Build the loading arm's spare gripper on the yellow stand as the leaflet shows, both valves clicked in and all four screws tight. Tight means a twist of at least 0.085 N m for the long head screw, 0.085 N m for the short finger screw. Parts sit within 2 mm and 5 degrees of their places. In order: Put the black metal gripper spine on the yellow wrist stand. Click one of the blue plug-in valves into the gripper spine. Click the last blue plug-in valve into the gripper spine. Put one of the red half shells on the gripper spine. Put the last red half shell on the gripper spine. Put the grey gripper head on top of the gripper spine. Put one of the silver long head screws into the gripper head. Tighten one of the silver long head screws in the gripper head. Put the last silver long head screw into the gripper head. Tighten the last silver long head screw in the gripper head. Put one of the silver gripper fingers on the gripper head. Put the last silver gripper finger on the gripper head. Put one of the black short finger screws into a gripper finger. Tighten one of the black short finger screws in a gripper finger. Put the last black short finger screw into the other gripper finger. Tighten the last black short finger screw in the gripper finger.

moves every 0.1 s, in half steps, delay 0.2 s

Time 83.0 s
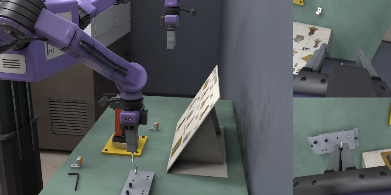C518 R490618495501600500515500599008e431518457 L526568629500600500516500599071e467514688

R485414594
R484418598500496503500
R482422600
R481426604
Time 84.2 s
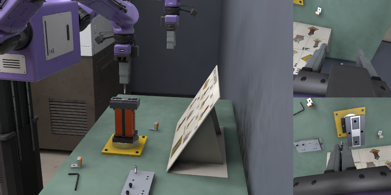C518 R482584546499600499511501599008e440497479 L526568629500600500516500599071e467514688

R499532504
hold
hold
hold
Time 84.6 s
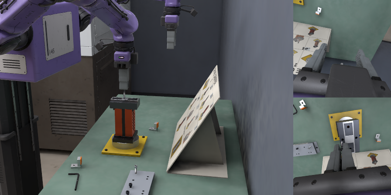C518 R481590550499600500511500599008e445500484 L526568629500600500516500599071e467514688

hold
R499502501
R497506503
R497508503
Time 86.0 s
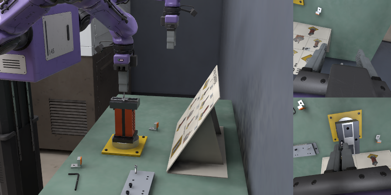C518 R481592551499600500511500599008e446501484 L526568629500600500516500599071e467514688

R500508500
R500506500
hold
hold
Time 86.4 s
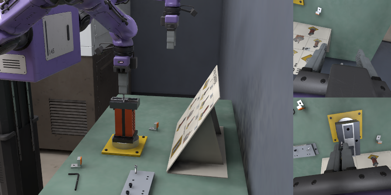C518 R481594551499600500511500599008e447502484 L526568629500600500516500599071e467514688

hold
R500508500
R500516500
R499524499
R499524499
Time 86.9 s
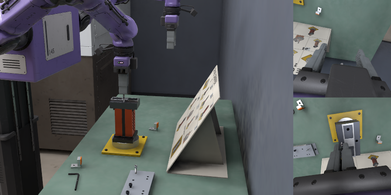C518 R481595551499600500511500599008e447502484 L526568629500600500516500599071e467514688

R499522499
R500516500
R500512500
R500510500
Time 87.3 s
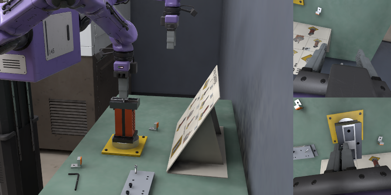C518 R481599551499600500511500599008e448504485 L526568629500600500516500599071e467514688

hold
hold
hold
hold
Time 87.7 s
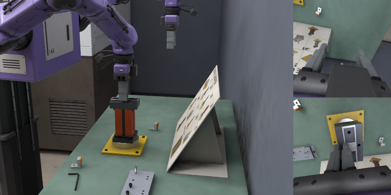C518 R480601551499600500511500599008e449505485 L526568629500600500516500599071e467514688

hold
R501500501500544500507
R501500501499586499500
R501500501499620499500e499492504
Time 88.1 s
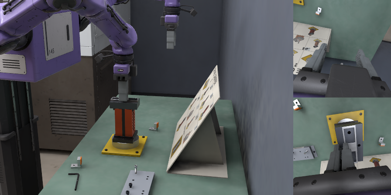C518 R480601551499600500511500599008e449505485 L526568629500600500516500599071e467514688

R501500501499628499500
R501500501500630500500
R501500501500630500500
R501500501500628500500e497494503
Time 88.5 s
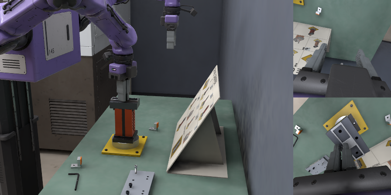C518 R480601551499600500565501576008e449504486 L526568629500600500516500599071e467514688

R500500500499628499500
R500500500499630499500
R500500500499630499500
R500500500500630500500
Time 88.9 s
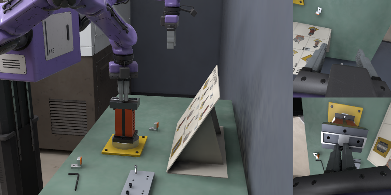C518 R480601551499600500600501508008e449503486 L526568629500600500516500599071e467514688

R500500500500630500500e499492507
R500500500499630501500
R500500500499628501500
R500500500499628501500
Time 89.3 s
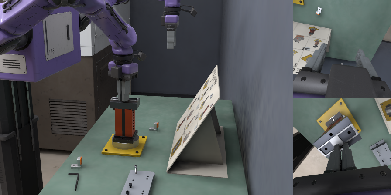C518 R481601551499600500576501435008e449503486 L526568629500600500516500599071e467514688

R500500500499628499500e498490509
R500500500499630499500
R500500500497630500500
R500500500499630501500e498488511
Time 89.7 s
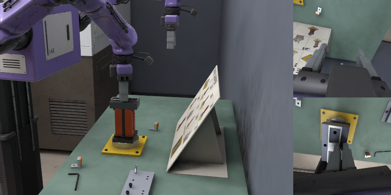C518 R481601551499600500509500400008e448501488 L526568629500600500516500599071e467514688

R500498503499630501500
R500498503500630500500
R500498503500630500500
R500500500500630500500
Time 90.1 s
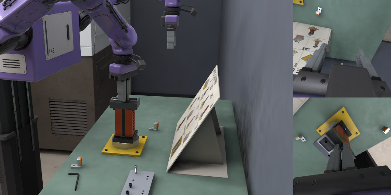C518 R481601551499600500435499424008e448499490 L526568629500600500516500599071e467514688

R500500500499630501500e494484516
R501500501499630501500
R501498501497622500500
R501498501499586499500
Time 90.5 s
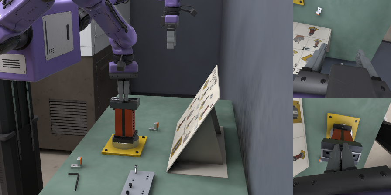C518 R480601551499600500400499492008e447497491 L526568629500600500516500599071e467514688

R501498501500544500510
R500500500500514500508
R500500500
R499500499500500500500
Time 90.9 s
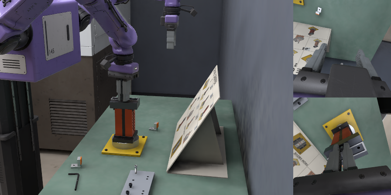C518 R481601551499600500412499547018e447495494 L526568629500600500516500599071e467514688

hold
hold
hold
hold
hold
